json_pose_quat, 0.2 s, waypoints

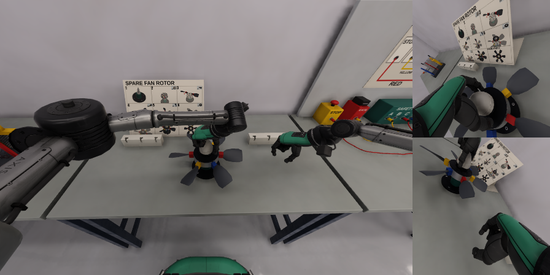R 468 -299 102, -1 0 -100, 70 71 -1, 20, tips 15 23 124, 16 71 126, 6 44 74, -10 40 66, -21 39 60. L 489 -1 135, 1 -1 -100, -60 -80 0, 66, tips 15 -6 125, 24 -87 126, 6 -87 126, -10 -40 66, -22 -39 59. Base. Head 0 39. Camera 118 -1 536, 73 0 -69, 0 -100 0
{"right": {"position": [0.468, -0.299, 0.102], "rotation": [0.003, -0.381, -0.925, 0.002], "gripper": 0.020, "thumb": [0.015, 0.023, 0.124], "index": [0.016, 0.071, 0.126], "middle": [0.006, 0.044, 0.074], "ring": [-0.010, 0.040, 0.066], "little": [-0.021, 0.039, 0.060]}, "left": {"position": [0.489, -0.001, 0.135], "rotation": [0.002, 0.949, -0.314, 0.005], "gripper": 0.066, "thumb": [0.015, -0.006, 0.125], "index": [0.024, -0.087, 0.126], "middle": [0.006, -0.087, 0.126], "ring": [-0.010, -0.040, 0.066], "little": [-0.022, -0.039, 0.059]}, "base": [0.000, 0.000, 0.000], "head": [0.001, 0.681]}

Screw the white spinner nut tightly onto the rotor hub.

{"right": {"thumb": [0.015, 0.022, 0.124], "index": [0.016, 0.071, 0.125]}, "left": {"position": [0.488, -0.001, 0.136], "rotation": [0.002, 0.953, -0.303, 0.000], "gripper": 0.067, "index": [0.024, -0.088, 0.126]}}
